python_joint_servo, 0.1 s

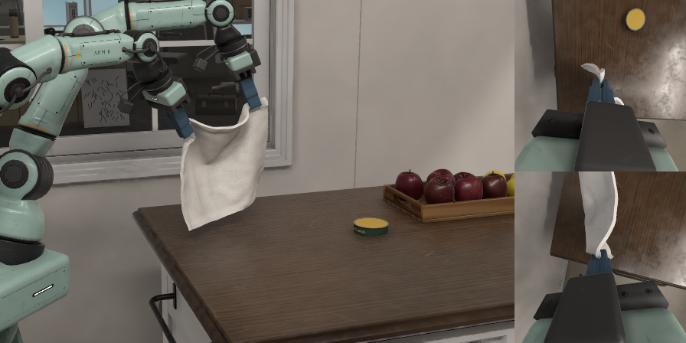R joints -57 48 16 60 -24 59 6, 272 365 254, 17 50 -85, 92 -38 -4, 3. L joints 19 5 -12 66 -18 74 4, 352 541 297, 26 26 -93, 62 -78 -5, 5. Torso joints 340. Camera 1193 -1157 617, -43 87 -25, 90 44 1
right.servo_j([-0.996, 0.845, 0.287, 1.052, -0.410, 1.033, 0.106])
right.gripper.move(0.003)
left.servo_j([0.339, 0.093, -0.207, 1.149, -0.313, 1.285, 0.061])
left.gripper.move(0.005)
torso.move(0.340)

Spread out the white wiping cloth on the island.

right.servo_j([-1.042, 0.872, 0.271, 0.969, -0.412, 1.135, 0.142])
right.gripper.move(0.000)
left.servo_j([0.378, 0.109, -0.264, 1.172, -0.268, 1.186, 0.402])
left.gripper.move(0.000)
